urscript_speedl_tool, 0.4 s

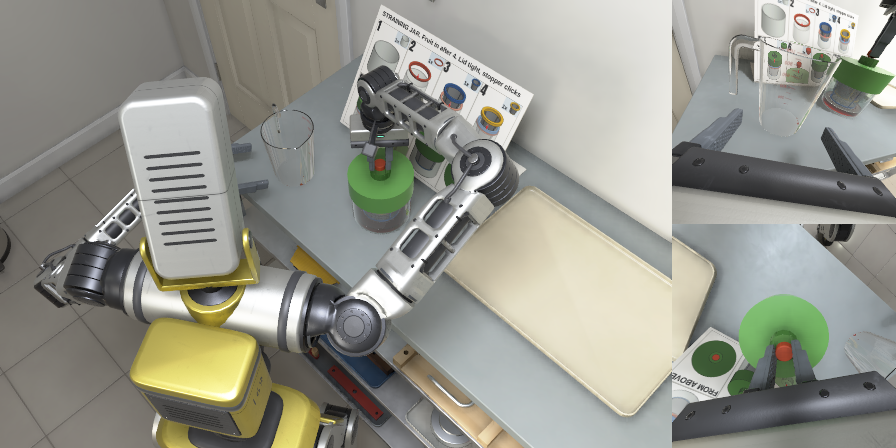R 14 1060 908, 0 100 0, -100 0 1, 22. L -267 1160 1004, 89 26 37, 38 -1 -93, 110. Base. Camera 1229, -6 81 58, 100 7 0

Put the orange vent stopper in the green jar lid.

speedl(in_tool([0.000, -0.001, 0.006, 0.00, 0.00, 0.00]), a=5) # right
rq_move(227) # right
speedl(in_tool([0.000, 0.000, 0.000, 0.00, 0.00, 0.00]), a=5) # left
rq_move(0) # left
set_base([0.000, 0.000, 0.000])
